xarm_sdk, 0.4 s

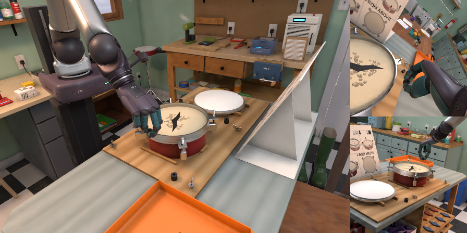R 586 -23 128, -1 -1 -100, 99 12 -1, 9, tips 16 36 123, 24 59 125, 6 59 124, -10 43 56, -22 42 51. Base. Camera 1024 -319 469, -64 58 -50, 69 72 -5
arm.set_servo_cartesian([585.7, -23.3, 127.7, -179.4, 0.3, 97.1])
arm.set_gripper_position(78)
arm.move_thumb(16.0, 35.5, 123.0)
arm.move_index(23.8, 59.4, 125.1)
arm.move_middle(6.2, 59.3, 124.4)
arm.move_ring(-10.4, 42.8, 55.8)
arm.move_little(-22.2, 42.1, 50.8)
base.move(0.0, 0.0, 0.0)

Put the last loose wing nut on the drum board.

arm.set_servo_cartesian([619.5, -31.6, 83.3, -179.7, -0.1, 109.6])
arm.set_gripper_position(0)
arm.move_thumb(18.2, 45.8, 119.9)
arm.move_index(22.7, 52.4, 123.3)
arm.move_middle(6.0, 55.7, 123.0)
arm.move_ring(-10.7, 42.4, 55.7)
arm.move_little(-21.8, 42.1, 50.6)
base.move(0.0, -0.1, 0.0)
